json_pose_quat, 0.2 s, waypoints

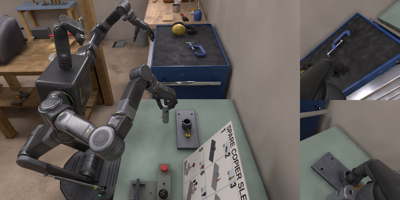R 529 -110 966, 0 0 -100, 99 13 0, 21, tips 14 24 124, 25 59 126, 7 62 125, -10 40 60, -21 40 54. L 393 430 1059, 0 0 -100, -100 0 0, 96, tips 15 12 123, 21 -106 124, 4 -106 125, -13 -107 122, -28 -104 102. Base. Camera 520 -846 1617, -7 77 -64, 100 4 -6
{"right": {"position": [0.529, -0.110, 0.966], "rotation": [0.002, -0.661, -0.750, -0.001], "gripper": 0.021, "thumb": [0.014, 0.024, 0.124], "index": [0.025, 0.059, 0.126], "middle": [0.007, 0.062, 0.125], "ring": [-0.010, 0.040, 0.060], "little": [-0.021, 0.040, 0.054]}, "left": {"position": [0.393, 0.430, 1.059], "rotation": [0.001, 0.707, -0.707, 0.000], "gripper": 0.096, "thumb": [0.015, 0.012, 0.123], "index": [0.021, -0.106, 0.124], "middle": [0.004, -0.106, 0.125], "ring": [-0.013, -0.107, 0.122], "little": [-0.028, -0.104, 0.102]}, "base": [0.000, 0.000, 0.000]}

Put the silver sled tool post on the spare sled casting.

{"right": {"position": [0.578, -0.115, 0.989], "rotation": [0.001, -0.668, -0.744, -0.001], "gripper": 0.006, "thumb": [0.019, 0.058, 0.111], "index": [0.021, 0.042, 0.119], "middle": [0.005, 0.047, 0.118], "ring": [-0.010, 0.041, 0.058], "little": [-0.021, 0.041, 0.052]}}
